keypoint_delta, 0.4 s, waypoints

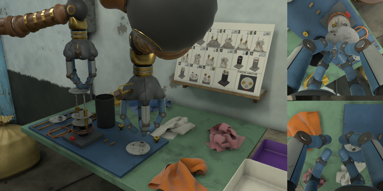R -2 370 729, 0 100 0, -13 0 99, 30, tips 0 -25 179, 24 0 179, -1 25 179, -25 0 179. L -241 291 956, 0 100 0, -58 0 -81, 14, tips 0 17 178, 18 0 178, 1 -17 178, -16 0 178. Base. Camera 540, 0 33 94, 100 0 0

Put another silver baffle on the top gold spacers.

R500500500t500500500i500500500m500501500r500500500 L500505501508500511490500489t500481489i472499481m500526482r526502483 B500500500
